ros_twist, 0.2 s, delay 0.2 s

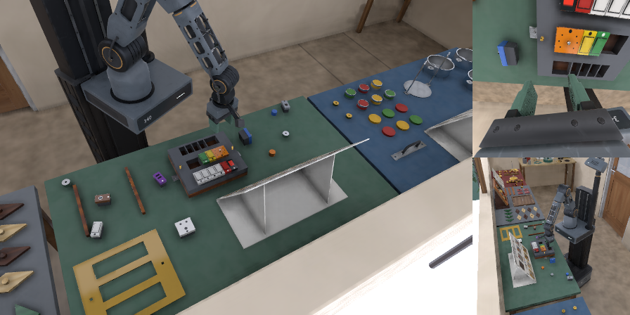R 413 80 140, -4 1 -100, -16 -99 0, 56. Base. Camera 878 -543 919, -33 53 -78, 80 59 6

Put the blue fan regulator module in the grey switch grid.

twist: {linear: {x: 0.075, y: 0.138, z: 0.003}, angular: {x: -0.24, y: 0.89, z: 1.51}}
gripper: {position: 0.068}
cmd_vel: {linear: {x: 0.000, y: 0.000}, angular: {z: 0.00}}
